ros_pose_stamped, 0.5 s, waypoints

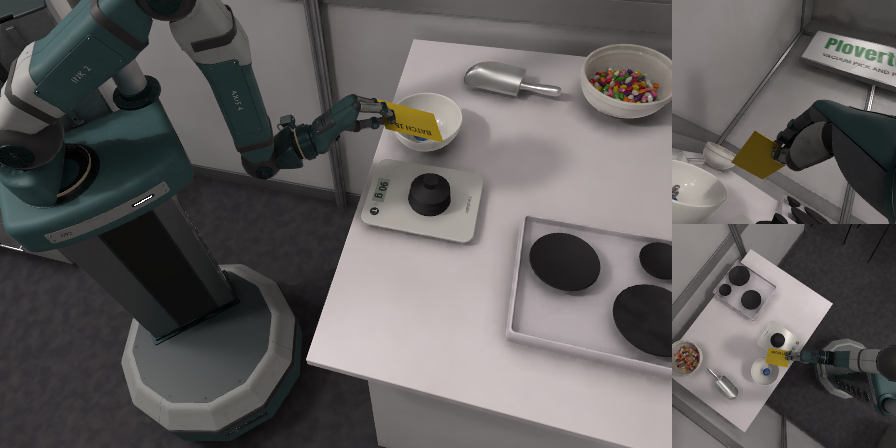R 207 551 1035, 18 89 -43, 23 38 89, 0, tips 15 40 123, 21 51 125, 4 52 124. Camera 796 210 1711, -53 19 -83, 47 88 -10
pose: {position: {x: 0.2072, y: 0.5515, z: 1.0352}, orientation: {x: 0.149, y: 0.832, z: 0.535, w: 0.013}}
gripper: {position: 0.0000}
thumb: {thumb_x: 0.0152, thumb_y: 0.0395, thumb_z: 0.1232}
index: {index_x: 0.0214, index_y: 0.0507, index_z: 0.1246}
middle: {middle_x: 0.0037, middle_y: 0.0525, middle_z: 0.1245}

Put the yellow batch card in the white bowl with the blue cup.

pose: {position: {x: 0.1501, y: 0.6115, z: 0.9694}, orientation: {x: 0.102, y: 0.822, z: 0.559, w: -0.028}}
thumb: {thumb_x: 0.0160, thumb_y: 0.0457, thumb_z: 0.1211}
index: {index_x: 0.0207, index_y: 0.0454, index_z: 0.1225}
middle: {middle_x: 0.0039, middle_y: 0.0500, middle_z: 0.1234}
